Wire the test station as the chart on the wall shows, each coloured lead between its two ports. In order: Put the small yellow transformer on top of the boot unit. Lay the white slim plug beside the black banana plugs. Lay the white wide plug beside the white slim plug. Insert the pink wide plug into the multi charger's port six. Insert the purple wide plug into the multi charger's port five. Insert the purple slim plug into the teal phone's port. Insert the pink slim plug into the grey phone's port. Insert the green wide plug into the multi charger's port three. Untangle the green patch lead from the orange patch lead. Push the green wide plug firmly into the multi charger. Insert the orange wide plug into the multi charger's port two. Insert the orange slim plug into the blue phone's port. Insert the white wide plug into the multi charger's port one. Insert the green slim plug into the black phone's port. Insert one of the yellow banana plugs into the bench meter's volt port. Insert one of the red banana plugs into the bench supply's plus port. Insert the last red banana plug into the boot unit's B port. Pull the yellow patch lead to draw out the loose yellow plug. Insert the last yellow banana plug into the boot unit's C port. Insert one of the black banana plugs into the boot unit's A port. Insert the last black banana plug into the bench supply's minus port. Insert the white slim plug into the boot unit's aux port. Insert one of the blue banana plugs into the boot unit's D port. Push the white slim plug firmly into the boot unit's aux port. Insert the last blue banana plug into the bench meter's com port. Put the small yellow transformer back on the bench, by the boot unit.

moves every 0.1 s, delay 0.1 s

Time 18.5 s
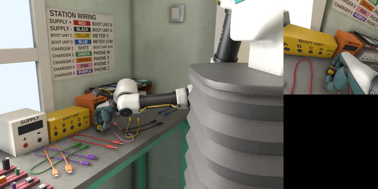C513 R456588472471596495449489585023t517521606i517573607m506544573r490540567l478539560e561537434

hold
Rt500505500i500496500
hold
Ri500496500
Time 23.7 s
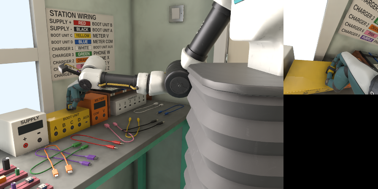C513 R427568478472596495449490585009t518530607i518563607m506545562r490543556l478542551e530530434

Rt500503498i501496499
Rt500501500i500499500
Rt500498500i500502500
Rt499495502i499504500
Rt499490500i499509500m500499502r500499502l500499501
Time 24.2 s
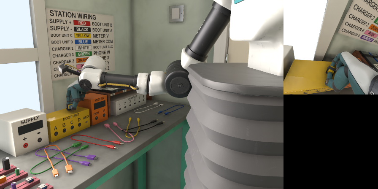C513 R427568478472596495449490585011t518529607i518565608m506545562r490543556l478542551e530530434

Ri499509500m500499506r500498504l500499503
Ri499506500r500497505l501498506
Rm500500506r500499506l501499504
R501497499m500500506
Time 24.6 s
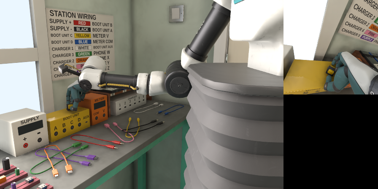C513 R427568478472596495449490585024t517520607i516574608m506544568r490540560l478540555e530530433

R501496499t500501500m500500505r500501503l500500502
R501492500r500500502
R500487500m500500503r500500502
R500479500m500500501l500500502
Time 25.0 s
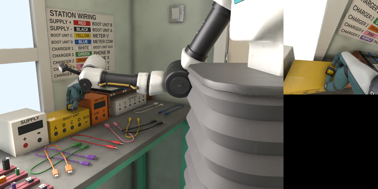C513 R427567478472596495449490585024t517520607i516574608m506544574r490541565l478540557e530530434

R501473499r500499501
R501474498
R501483498l501499501
hold
